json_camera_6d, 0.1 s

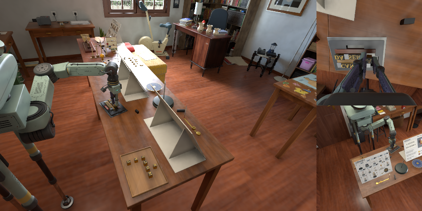R -290 -22 1126, -6 80 60, 63 50 -60, 14. Base. Camera 746, 6 -80 -60
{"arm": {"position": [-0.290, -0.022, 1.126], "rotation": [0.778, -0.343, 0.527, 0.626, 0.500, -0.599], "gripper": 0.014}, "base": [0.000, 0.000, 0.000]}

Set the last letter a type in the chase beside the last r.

{"arm": {"position": [-0.293, -0.019, 1.127], "rotation": [0.778, -0.343, 0.527, 0.626, 0.500, -0.599], "gripper": 0.010}, "base": [0.000, 0.000, 0.000]}
